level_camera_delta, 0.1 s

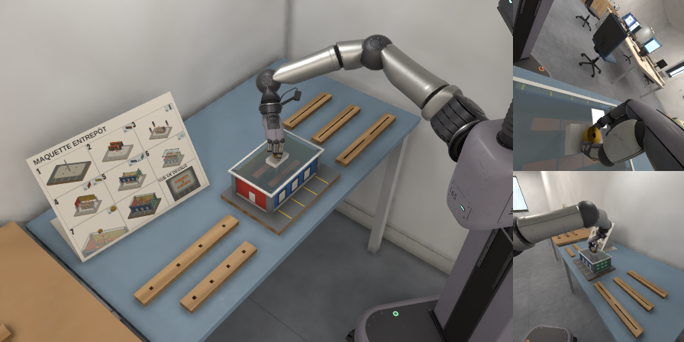R 51 942 1058, 1 100 1, 12 1 -99, 10, tips 12 24 104, 13 57 106, 6 37 56, -8 34 50. Base. Camera 1809, -1 69 72, 100 1 0

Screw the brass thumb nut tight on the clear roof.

R501501501500568501490t503510497i502486496m500500498r500500498 B500500500
